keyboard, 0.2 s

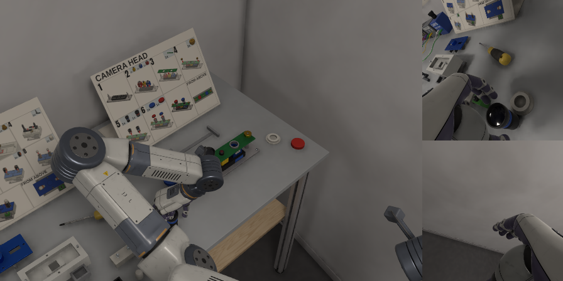R 438 823 397, 0 100 0, 95 0 30, 96, tips 15 -12 123, 21 106 124, 4 106 125, -13 107 122, -28 104 102. L -108 1028 712, 0 100 1, 100 0 1, 59, tips 15 -10 124, 24 -84 126, 6 -84 126, -10 -40 66, -21 -39 59. Base. Camera 1097, 0 72 70, 100 0 0

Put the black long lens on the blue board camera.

L> x5 thumb 0 -4 0 index 0 3 1 middle 0 5 0
